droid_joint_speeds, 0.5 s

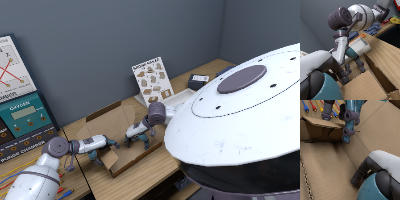R joints 66 42 -49 115 52 -70 12, 668 -82 23, 1 0 -100, 73 69 0, 50, tips 21 10 154, 21 108 155, 9 55 93. L joints 70 46 -47 104 103 -61 -50, 661 76 84, 3 -35 -94, -6 94 -35, 60, tips 22 -3 153, 22 -112 155, 9 -54 93. Torso joints 454. Base. Camera 16 202 808, 70 -42 -57, -56 -82 -9

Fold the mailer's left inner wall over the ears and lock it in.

[0.00, 0.01, 0.00, 0.01, 0.00, 0.00, 0.00, 0.97, 0.002, 0.049, -0.009, 0.004, -0.058, -0.008, 0.000, 0.000, -0.013, -0.12, 0.01, 0.12, -0.02, 0.20, 0.07, -0.19, 0.52, -0.002, -0.002, 0.000, 0.000, 0.000, 0.000, 0.000, 0.000, 0.000, 0.000, 0.000, 0.000, 0.002]
